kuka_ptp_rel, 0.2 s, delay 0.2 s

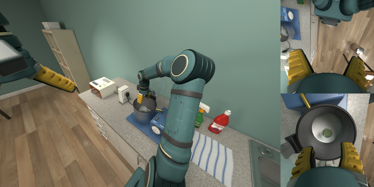R joints 57 10 24 104 -25 58 -22, 401 -499 217, 0 0 -100, 0 100 0, 61. L joints -58 12 -5 79 -11 105 52, 320 -36 545, 0 0 -100, 0 100 0, 87. Torso joints 174. Camera 66 -66 676, 52 -61 -60, -76 -65 0

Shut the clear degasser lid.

R: PTP_REL {A1 0.56, A2 -3.50, A3 -0.15, A4 -1.30, A5 3.72, A6 1.71, A7 -3.32}
R: GRIP(41.6)
L: PTP_REL {A1 -0.02, A2 -0.06, A3 0.01, A4 0.06, A5 0.00, A6 0.00, A7 0.02}
